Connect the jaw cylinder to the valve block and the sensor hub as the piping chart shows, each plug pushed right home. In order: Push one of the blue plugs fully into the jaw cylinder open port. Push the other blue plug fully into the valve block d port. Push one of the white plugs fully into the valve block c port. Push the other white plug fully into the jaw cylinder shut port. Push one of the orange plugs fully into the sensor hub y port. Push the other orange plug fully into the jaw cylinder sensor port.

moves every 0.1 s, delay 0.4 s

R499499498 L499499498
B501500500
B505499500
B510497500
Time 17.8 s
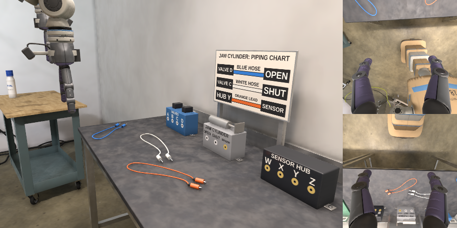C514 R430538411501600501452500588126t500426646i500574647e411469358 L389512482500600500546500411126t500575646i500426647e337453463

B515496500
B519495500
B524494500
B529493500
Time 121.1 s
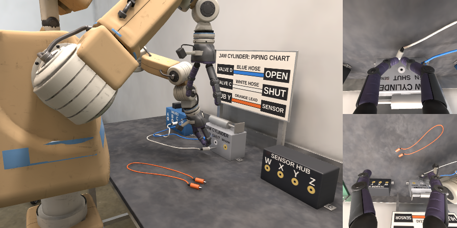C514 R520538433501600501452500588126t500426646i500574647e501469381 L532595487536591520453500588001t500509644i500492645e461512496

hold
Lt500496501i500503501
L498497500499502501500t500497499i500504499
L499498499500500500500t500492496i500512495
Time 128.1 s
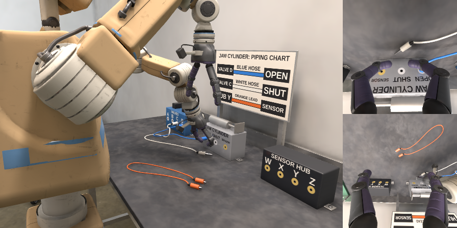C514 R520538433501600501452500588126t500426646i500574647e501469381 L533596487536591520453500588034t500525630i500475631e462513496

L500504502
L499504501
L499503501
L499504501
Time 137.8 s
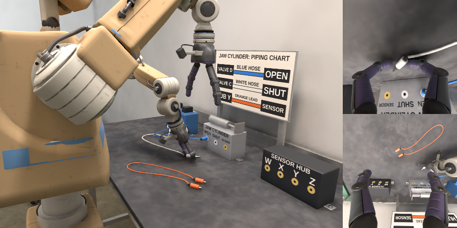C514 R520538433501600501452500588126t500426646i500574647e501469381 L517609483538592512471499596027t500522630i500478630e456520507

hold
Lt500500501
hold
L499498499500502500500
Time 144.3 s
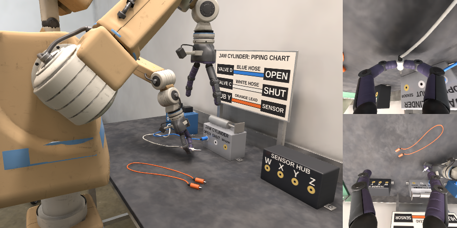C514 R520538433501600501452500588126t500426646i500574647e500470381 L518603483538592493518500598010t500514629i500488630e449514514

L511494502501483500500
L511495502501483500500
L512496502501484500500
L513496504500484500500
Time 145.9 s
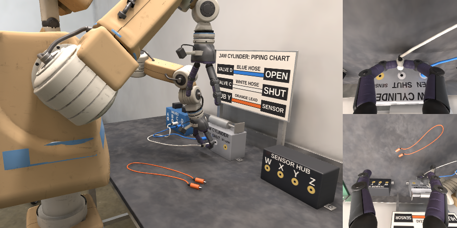C514 R520538433501600501452500588126t500426646i500574647e500469381 L534599487532593518452499588009t500514629i500488630e463517492

L500498501
L502498502500499500500
L502498503
L501497503
L500497502
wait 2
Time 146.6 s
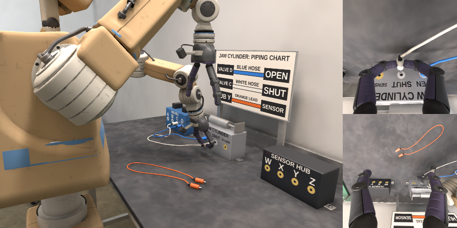C514 R520538433501600501452500588126t500426646i500574647e500469381 L534599488531593518451499587009t500514629i500488630e464517492

hold
hold
hold
L499499499
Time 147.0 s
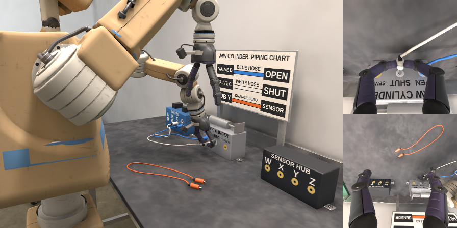C514 R520538433501600501452500588126t500426646i500574647e500469381 L535599489531593518451499587009t500514629i500488630e464517491

L499499498
L499499498
L499499498
L500499499
hold
L499498500
L499498500
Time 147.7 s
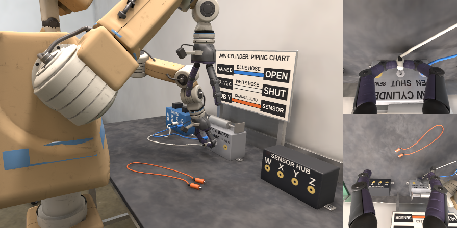C514 R520538433501600501452500588126t500426646i500574647e500469381 L535599489531593518451499587009t500514629i500488630e464517491

L500498501
hold
L500499500
L500498500
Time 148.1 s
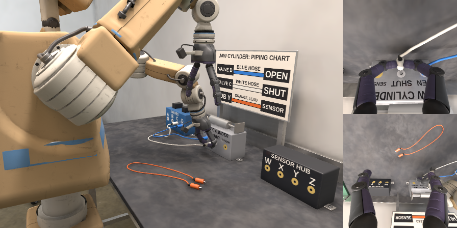C514 R520538433501600501452500588126t500426646i500574647e500469381 L536599489531593518451499587009t500514629i500488630e464517490

L501498501
hold
L500499500
hold
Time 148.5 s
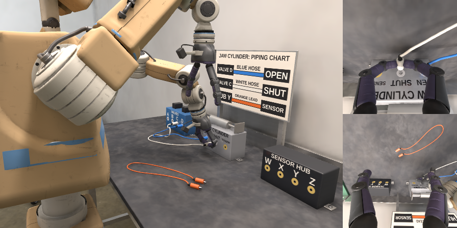C514 R520538433501600501452500588126t500426646i500574647e500469381 L536599489531593518451499587009t500514629i500488630e464517490

L499499500
hold
hold
L499498499t500492496i500512493
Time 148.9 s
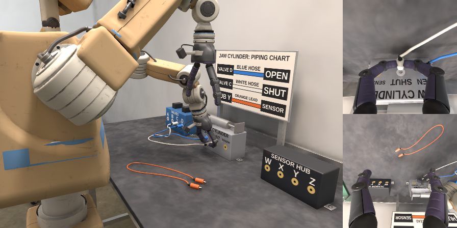C514 R520538433501600501452500588126t500426646i500574647e500469381 L537599490531593518451499587009t500514629i500488630e465517489

Lt500491495i500514491
Lt500489495i500516490
Lt500488493i500518488
Lt500486492i500521486
hold
L500498500
L501499500
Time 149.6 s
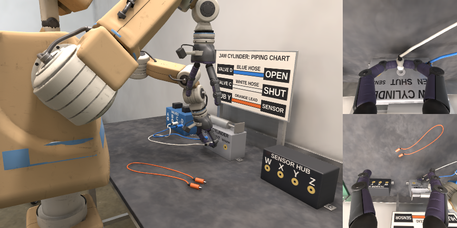C514 R520538433501600501452500588126t500426646i500574647e500470381 L538599490531593518451499587008t500514629i500488630e465518488

L502499501
L502498502
L503498502
L503498502
L503498501
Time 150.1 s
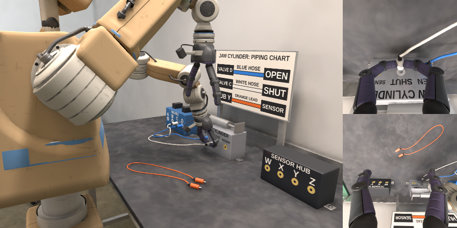C514 R520538433501600501452500588126t500426646i500574647e500470381 L538599490531593518451499587008t500513629i500489630e465518488

L503498502
L503498502
L503499502
L504499502
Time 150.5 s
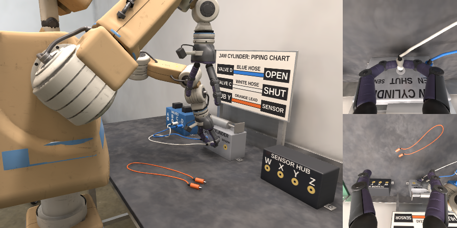C514 R520538433501600501452500588126t500426646i500574647e500470381 L539599491531593518451499587008t500513629i500488630e466518486

L505498503
L505498503
L506498503
L504498502
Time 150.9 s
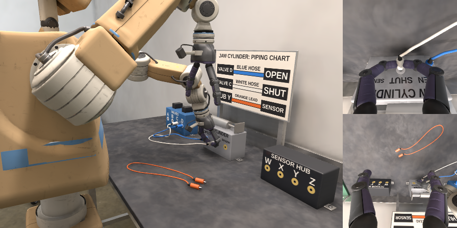C514 R520538433501600501452500588126t500426646i500574647e500470381 L540599491531593518451499587008t500513629i500489630e466519484

L503498502
L502498502
L502498501
hold
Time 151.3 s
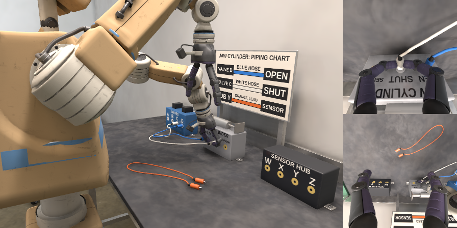C514 R520538433501600501452500588126t500426646i500574647e500470381 L541599492531593518451499587008t500513629i500489629e467520480

L501497501
L502498501
Le500501495
L503498502
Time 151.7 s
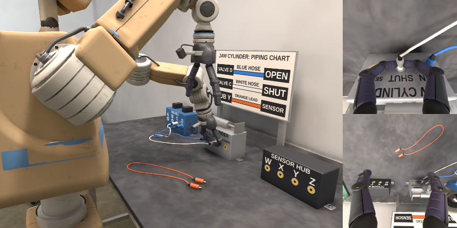C514 R520538433501600501452500588126t500426646i500574647e500470381 L542599493531593518451499587008t500513629i500489629e467521477

L498499499500500500500
L498498499
hold
hold
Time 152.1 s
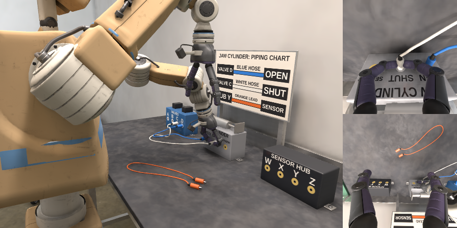C514 R520538433501600501452500588126t500426646i500574647e500470381 L542599493531593518451499587008t500513629i500489629e468522475

hold
hold
L498499499501500499500
L496499498
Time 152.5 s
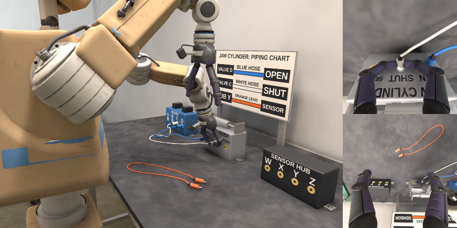C514 R520538433501600501452500588126t500426646i500574647e501469381 L542599493530594518451499587008t500514629i500489629e467521476

L494499497
L493499496e498502510
L492499496
L491499495
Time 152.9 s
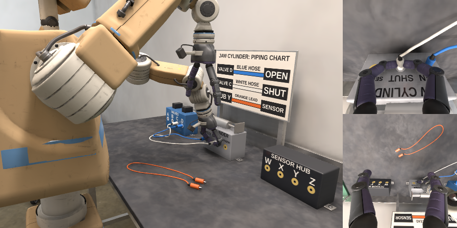C514 R520538433501600501452500588126t500426646i500574647e501469381 L542599493531593519451499587008t500513629i500489629e467521477

L491499495
L491499495t500487491i500522484
hold
hold
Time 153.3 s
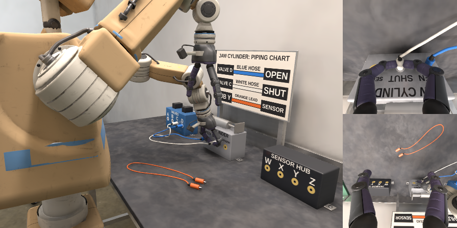C514 R521538433501600501452500588126t500426646i500574647e500470381 L542599493532593519451499587008t500513629i500488630e466520483

hold
hold
hold
L495499497
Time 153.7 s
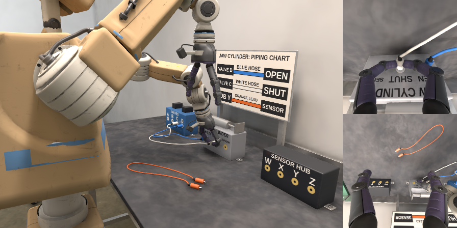C514 R521538433501600501452500588126t500426646i500574647e500470381 L540599492532593519451499587008t500513629i500488630e466519485

L497499497
L498499498
L499499499
L500499500
L501499500
L502499501
L503499501
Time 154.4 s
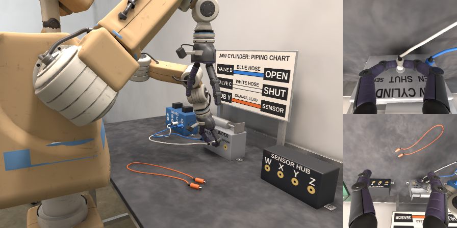C514 R520538433501600501452500588126t500426646i500574647e500470381 L541599492531593519451499587008t500513629i500488630e466519484

L503498502
L503498502
L502499502
L502498502
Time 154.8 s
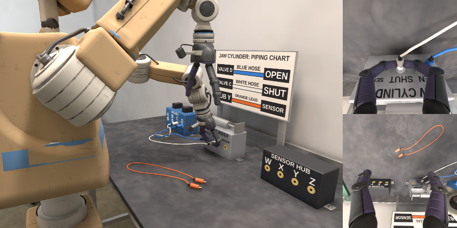C514 R520538433501600501452500588126t500426646i500574647e500470381 L541599492531593518451499587008t500513629i500489630e467521480

L502498502e501502494
hold
L502498501
L503498502
